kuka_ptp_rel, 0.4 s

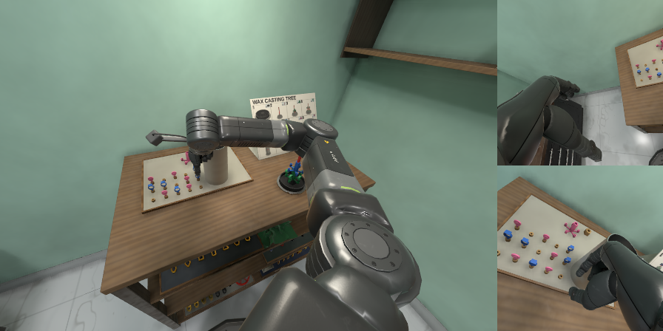R joints 90 62 -76 122 56 -96 89, 483 -285 157, 4 7 -100, 85 -53 0, 10, tips 15 29 124, 15 65 126, 6 43 74, -10 40 66, -21 39 59. L joints 139 20 -67 88 97 -116 71, 367 50 510, 0 1 -100, -100 0 0, 96, tips 15 12 123, 21 -106 124, 4 -106 125, -13 -107 122, -28 -104 102. Torso joints 250. Head -49 37. Camera 97 -68 530, 48 -60 -64, -75 -66 6

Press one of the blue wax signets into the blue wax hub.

R: PTP_REL {A1 -0.79, A2 -15.94, A3 -4.33, A4 -18.66, A5 -5.28, A6 2.24, A7 -3.65}
R: GRIP(9.9)
L: PTP_REL {A1 -0.05, A2 0.00, A3 0.00, A4 0.15, A5 0.03, A6 0.02, A7 0.14}
